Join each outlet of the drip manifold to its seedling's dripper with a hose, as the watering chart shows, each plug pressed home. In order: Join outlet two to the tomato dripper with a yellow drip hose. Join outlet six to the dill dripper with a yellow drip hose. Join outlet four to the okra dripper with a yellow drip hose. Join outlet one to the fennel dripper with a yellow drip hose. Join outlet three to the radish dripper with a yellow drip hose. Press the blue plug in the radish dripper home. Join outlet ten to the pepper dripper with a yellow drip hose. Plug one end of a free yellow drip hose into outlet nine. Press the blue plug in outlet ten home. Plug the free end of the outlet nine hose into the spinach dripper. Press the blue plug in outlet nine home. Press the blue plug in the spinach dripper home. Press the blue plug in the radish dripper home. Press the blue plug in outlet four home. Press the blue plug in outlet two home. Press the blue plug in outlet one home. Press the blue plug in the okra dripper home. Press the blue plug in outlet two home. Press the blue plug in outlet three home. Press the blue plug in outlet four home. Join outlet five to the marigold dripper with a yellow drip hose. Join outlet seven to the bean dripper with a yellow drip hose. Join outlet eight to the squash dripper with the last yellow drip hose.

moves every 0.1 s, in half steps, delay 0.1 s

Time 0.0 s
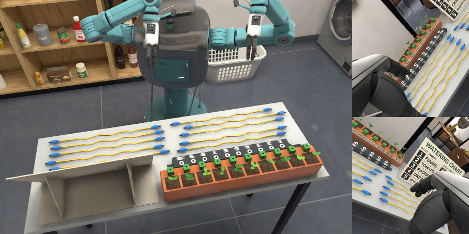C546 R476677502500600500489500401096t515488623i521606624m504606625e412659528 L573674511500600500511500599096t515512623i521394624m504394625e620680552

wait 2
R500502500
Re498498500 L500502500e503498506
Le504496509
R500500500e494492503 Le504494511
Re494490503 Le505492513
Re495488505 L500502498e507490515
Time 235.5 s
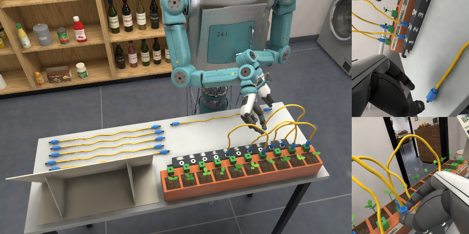C546 R577708431555557439425500434002t514534624i516558625m506545563e506703505 L600732491554584506480506598014t515474624i515433626m506456574e622712558

L496504503507506493500
hold
hold
hold
R503500495
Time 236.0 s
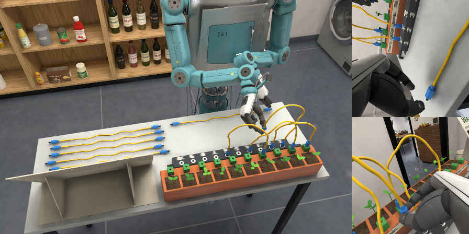C546 R577708431555557439425500434002t514534624i516558625m506545563e506703505 L600732491557582507483503599014t515474624i515433626m506456574e622712557

R506502491498500498500
R508504486
R509504484498500498500t501517494
R513502481
R515502481498500498500
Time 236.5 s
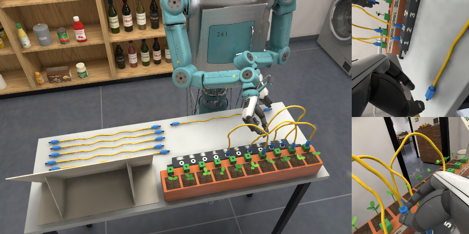C546 R579709427555556438425500434002t513534624i516558625m506545563e508702503 L600732491557582507483503599014t515474624i515433626m506456574e622712557

R517504481e510488486
R517504481500500498500e508484480
R517504483e510484478
R519506482e510484480
R521506484e515484481
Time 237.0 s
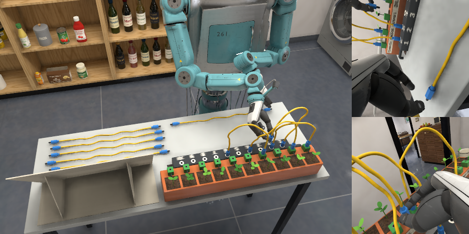C546 R584710422556555438425500434002t513535624i516558625m506545563e511698499 L600732491557582507483503599014t515474624i515433626m506456574e622712557

R521504484e515482481
R517504485e513482481
R515506485t504517494e511484484
R514506487e510486486
R512504490e508486486
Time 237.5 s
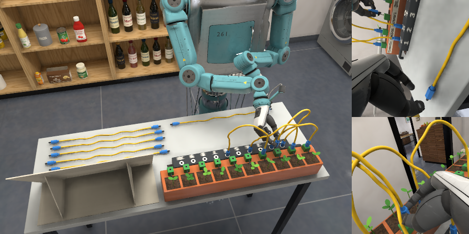C546 R588712418556555437425500434002t514534624i516558625m506545563e515694494 L600732491557582507483503599014t515474624i515433626m506456574e622712557

R511504492e506486489
R507504495e504490489
Re501494494
hold
hold
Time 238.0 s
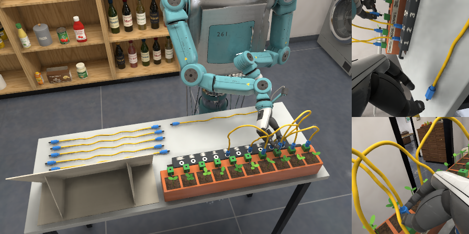C546 R590713417556555438425501434002t514534624i516558625m506545563e516692492 L600732491557582507483503599014t515474624i515433626m506456574e622712557

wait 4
R502502500
R502504500e499496494
R502506500502500500500e498492490
R500506500e496492491
R502508502e497494493
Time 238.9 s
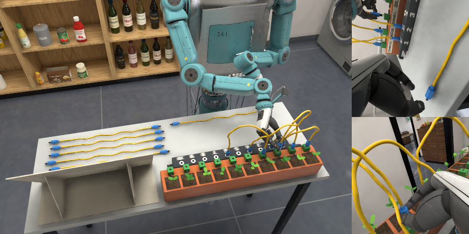C546 R590714417556555438425501434002t514534624i516558625m506545563e515691490 L600732491557582507483503599014t515474624i515433626m506456574e622712557

R502508500e497494493
R500508500e497494493
R500508500e497494493
R500508500e497496494
R500506500t503519493i504481493e498498498
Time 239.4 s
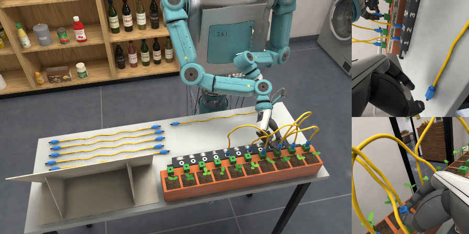C546 R590715417556555438425501434002t514534624i516558625m506545563e515689488 L600732491557582507483503599014t515474624i515433626m506456574e622712557

Rt503523491i504477490
Rt504527489i504474488
Rt504531486i502471485
R500504498t505534484i504467482
R500508500t506537481i506464479
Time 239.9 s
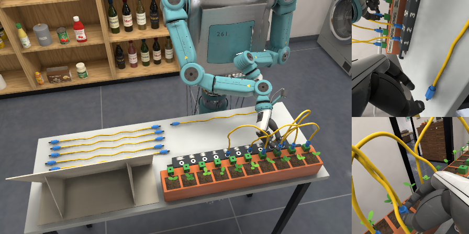C546 R590716417556555438425501434002t514535624i517558625m506545563e515689488 L600732491557582507483503599014t515474624i515433626m506456574e622712557

R500512500
R500512500t506538480i507464479
R500512500
R500514500
R500514500
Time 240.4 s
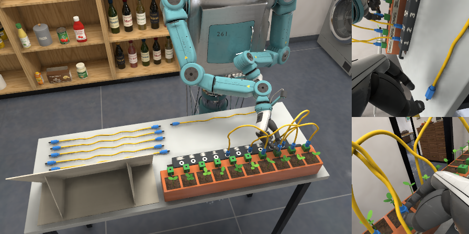C546 R590716417556554438425501434001t514535624i516558625m506545563e515689489 L600732491557582507483503599014t515474624i515433626m506456574e622712557

R500514500
R500516500
hold
R500512500
hold
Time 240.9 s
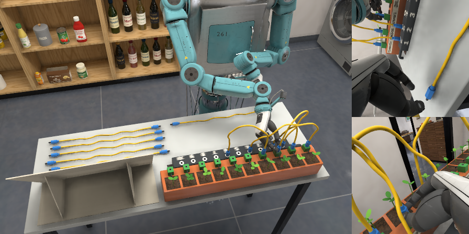C546 R590717417556554438425501434001t515536624i516558625m506545563e515690489 L600732491557582507483503599014t515474624i515433626m506456574e622712557

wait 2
R500506500
R500500500
R500496500
R500494500
R500492500t506534483i507466481 L500500500
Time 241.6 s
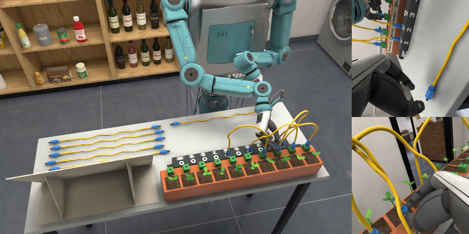C546 R590717417556555438425501434001t513536624i516558625m506545563e515690489 L600732491557582507483503599014t515474624i515433626m506456574e622712557

R500492500t505529487i506471486m500500499
Rt506533485i507468483
R500494502t507536482i508464480 L500500500
R500496502t507538480i508463478
Rm500500501
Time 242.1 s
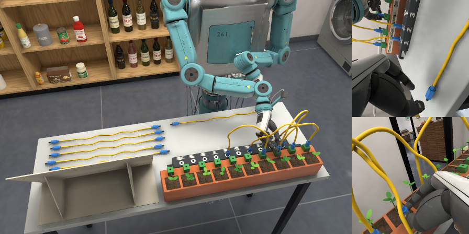C546 R590717417556555438425501434001t512536624i516558625m507545562e515689489 L600732491557582507483503599014t515474624i515433626m506456574e622712557

hold
hold
R500500500
hold
hold
hold
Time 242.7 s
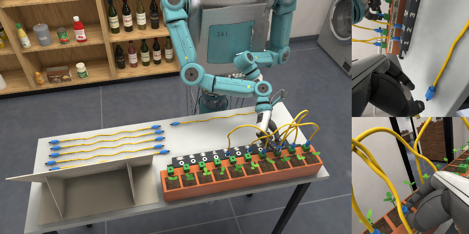C546 R590717417556555438425501434001t512536624i516558625m507545563e515689489 L600732491557582507483503599014t515474624i515433626m506456574e622712557

R500500500
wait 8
Rt507534483i507466481m500500501
Rt505518494i503482492m500500502
Rt503498500i500502499m500500506
Rt503491501i500509500m500499506
Rt503490500i500510500m500499505
Rt502490500i499508500
Rt501493500i499503500m500500502
Ri499499500m500500502
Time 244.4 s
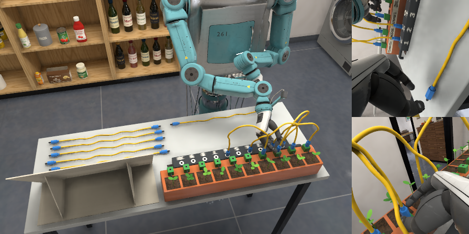C546 R590717417556555438425501434016t515525624i515569625m507544570e515689489 L600732491557582507483503599014t515474624i515433626m506456574e622712557

Rt501498500m500500502
Ri500499500m500500502
R497496505t501500500m499500502
R488490512t501501500
R478488522t501501501m500500502
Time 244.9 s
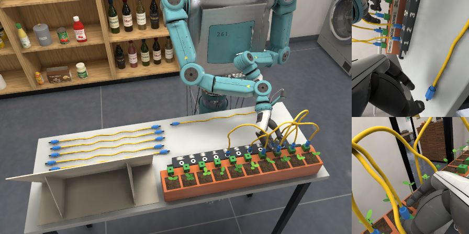C546 R588715419556555438425501434017t516524624i515568625m506544573e513690489 L600732491557582507483503599014t515474624i515433626m506456574e622712557

R473486529t501502501
R468486537m500500501
R463486542t500502500
R454486547t499501500e449516508
R445486553e439516509
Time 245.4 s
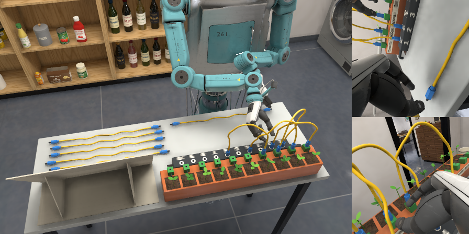C546 R580712429556555438425501433015t516526625i515568625m506544574e502695491 L600732491557582507483503599014t515474624i515433626m506456574e622712557

R435488553e431516513
R426492549e426514518
R421494543e420508519
R418498540501498504500e416502520
R421502535502494512500e421494513
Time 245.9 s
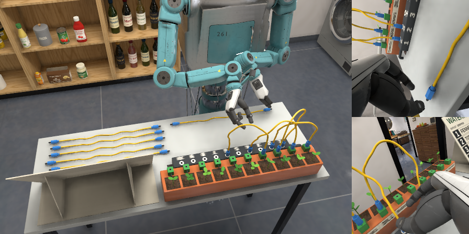C546 R558710443556556439426500432015t515526625i515568625m506543574e482698496 L600732491557582507483503599014t515474624i515433626m506456574e622712557

R432504529506490521500e430486505
R443504523509486529500e445480498
R455504519510484531500e456476492
R464504513508484531500
R469502510508484531500
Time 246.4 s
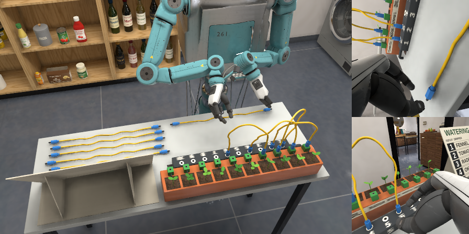C546 R544711449546574451438488423015t515526625i515568625m506544574e467692496 L600732491557582507483503599014t515474624i515433626m506456574e622712557

R473504509510484533500
R473504509510486533500
R473504509508486531500
R473504507508484531500
R475504507510484531500e485474485
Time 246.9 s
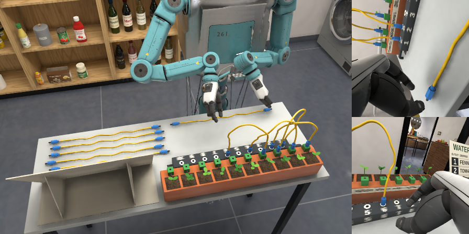C546 R536713452528589464455479413015t515526625i515568625m506544574e462687493 L600732491557582507483503599014t515474624i515433626m506456574e622712557

R473504509510484531500e487476484
R470506514510484531500e486480488
R466508515510484533500e484480493
R464510515510484533500e483480495
R463514517510484531500e481482497
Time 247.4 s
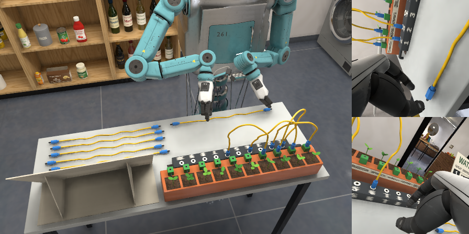C546 R528715456507596474473477407015t515526625i515568625m506544574e458681490 L600732491557582507483503599014t515474624i515433626m506456574e622712557

R463518517508486531500e482486499
R461518518508486531500
R461518520510484531500
R461520520510484531500
R459522520510484531500
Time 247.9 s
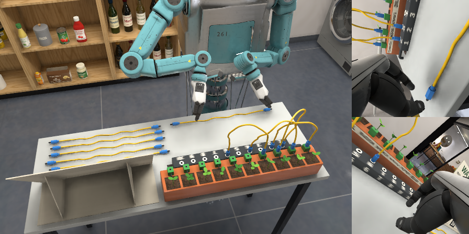C546 R515721462480596482496481402015t515526625i515568625m506544574e453678491 L600732491557582507483503599014t515474624i515433626m506456574e622712557

R459524520510484533500
R459526520510486531500
R459528520508486529500
R463526519507486527500
R466524516507488525500
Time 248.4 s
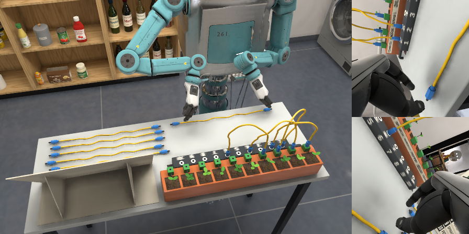C546 R503727467457589485513490401015t515526625i515568625m506543574e449676493 L600732491557582507483503599014t515474624i515433626m506456574e622712557

R472522513508490521500
R476518511506490519500e496494499
R479514510505492515500
R485512507504494511500
R491508506
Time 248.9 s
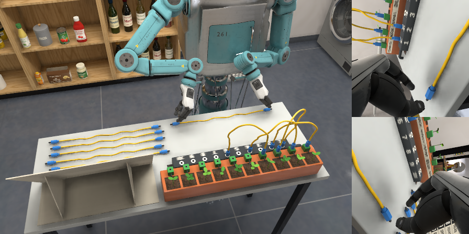C546 R497731470445582485522497402015t515526625i515568625m506544574e447675494 L600732491557582507483503599014t515474624i515433626m506456574e622712557

R496504503501500504500
R498500500500500502500
hold
hold
R502514500 L500514498
